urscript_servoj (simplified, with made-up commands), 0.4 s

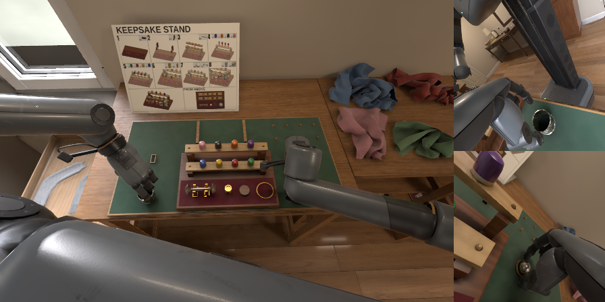R joints 40 50 -81 115 5 -76 82, 502 -106 30, 7 -20 -98, 100 8 5, 19, tips 17 22 124, 26 71 125, 6 44 75, -13 40 67. L joints 26 106 -58 133 125 -53 -101, 283 302 76, 0 0 -100, 43 90 0, 36, tips 17 -10 123, 27 -82 125, 6 -43 75, -13 -40 67. Torso joints 674. Base. Head 14 58. Camera 117 16 635, 51 13 -85, 24 -97 0
right: servoj([0.7034, 0.8729, -1.4084, 2.0152, 0.0913, -1.3290, 1.4311])
right: rq_move(206)
right: set_thumb([0.017, 0.022, 0.124])
right: set_index([0.026, 0.071, 0.125])
right: set_middle([0.006, 0.044, 0.075])
right: set_ring([-0.013, 0.040, 0.067])
left: servoj([0.4514, 1.8502, -1.0169, 2.3199, 2.1899, -0.9316, -1.7662])
left: rq_move(159)
left: set_thumb([0.017, -0.010, 0.123])
left: set_index([0.027, -0.082, 0.125])
left: set_middle([0.006, -0.043, 0.075])
left: set_ring([-0.013, -0.040, 0.067])
set_torso([0.674])
set_base([0.000, 0.000, 0.0000])
set_head([0.2428, 1.0121])

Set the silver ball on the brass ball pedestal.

right: servoj([0.7059, 0.8673, -1.4049, 2.0127, 0.1042, -1.3388, 1.4299])
right: rq_move(233)
right: set_thumb([0.017, 0.029, 0.124])
right: set_index([0.025, 0.064, 0.125])
right: set_ring([-0.013, 0.040, 0.066])
set_base([0.000, 0.000, -0.0003])
